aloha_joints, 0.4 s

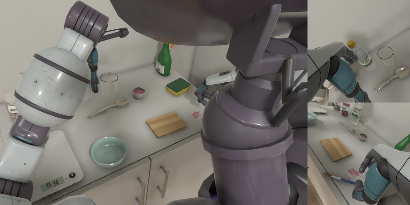R joints 5 62 27 120 85 -67 -12, 518 -448 50, -9 16 -98, 88 48 0, 12, tips 24 35 133, 26 79 135, 8 54 92. L joints 80 9 -40 110 16 -113 45, 730 -49 181, 0 0 -100, -100 0 0, 119, tips 21 14 152, 30 -130 154, 6 -130 154. Torso joints 395. Camera 70 162 639, 62 -47 -64, -54 -83 8
[1.391, 0.155, -0.702, 1.926, 0.280, -1.980, 0.791, 1.00, 0.021, 0.014, 0.152, 0.030, -0.130, 0.154, 0.006, -0.130, 0.154, 0.082, 1.080, 0.472, 2.101, 1.485, -1.172, -0.205, 0.10, 0.024, 0.035, 0.133, 0.026, 0.079, 0.135, 0.008, 0.054, 0.092, 0.395]

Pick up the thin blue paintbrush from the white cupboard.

[1.391, 0.155, -0.702, 1.926, 0.280, -1.979, 0.791, 1.00, 0.021, 0.014, 0.152, 0.030, -0.130, 0.154, 0.006, -0.130, 0.154, 0.090, 1.071, 0.425, 2.075, 1.512, -1.160, -0.269, 0.09, 0.024, 0.035, 0.133, 0.026, 0.081, 0.135, 0.008, 0.054, 0.093, 0.395]
